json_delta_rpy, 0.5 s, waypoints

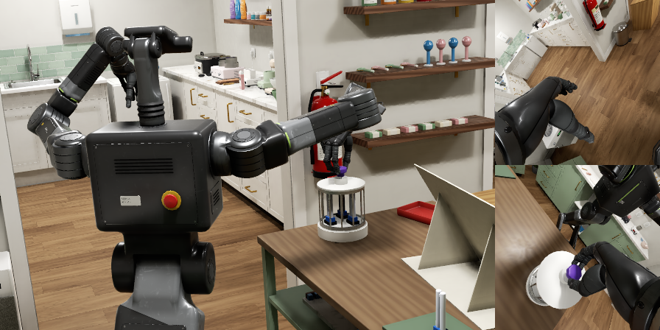R 407 -420 1098, 0 1 -100, -80 60 0, 26, tips 16 26 124, 25 67 125, 6 66 125, -10 43 56, -22 42 51. L 468 218 1310, 0 0 -100, -100 0 0, 96, tips 15 12 123, 21 -106 124, 4 -106 125, -13 -107 122, -28 -104 102. Base. Camera -1538 -547 1625, 95 20 -25, 19 -98 -7

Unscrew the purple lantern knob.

{"right": {"position": {"x": -0.2, "y": -0.7, "z": -1.3}, "rotation": {"roll": -0.2, "pitch": 0.2, "yaw": -22.0}, "grip": 0.33, "thumb": {"thumb_x": 0.6, "thumb_y": -3.6, "thumb_z": 0.3}, "index": {"index_x": 0.0, "index_y": 2.5, "index_z": 0.1}, "middle": {"middle_x": 0.3, "middle_y": 2.6, "middle_z": 0.2}, "ring": {"ring_x": -0.1, "ring_y": 0.3, "ring_z": -0.3}, "little": {"little_x": 0.4, "little_y": 0.0, "little_z": 0.1}}, "left": {"position": {"x": 0.6, "y": 0.6, "z": -0.1}, "rotation": {"roll": -0.1, "pitch": 0.0, "yaw": 0.0}}}
